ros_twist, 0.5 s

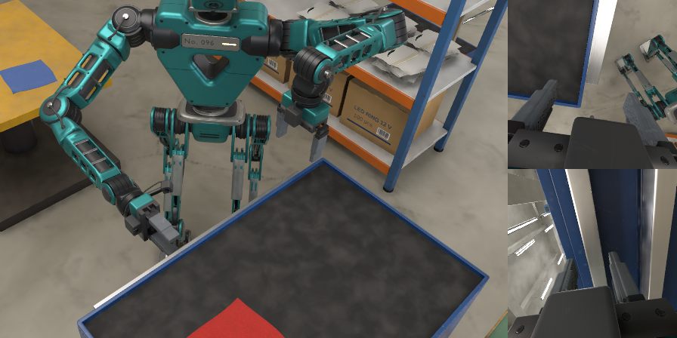R 646 -36 919, 71 70 0, 0 0 -100, 46. L 449 228 1063, 0 0 -100, -71 -71 0, 94. Camera 1340 89 1856, -71 4 -70, -2 100 8

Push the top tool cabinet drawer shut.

right_twist: {linear: {x: -0.063, y: -0.062, z: -0.003}, angular: {x: 0.00, y: 0.00, z: 0.00}}
right_gripper: {position: 0.046}
left_twist: {linear: {x: 0.000, y: 0.000, z: 0.000}, angular: {x: 0.00, y: 0.00, z: 0.00}}
left_gripper: {position: 0.094}
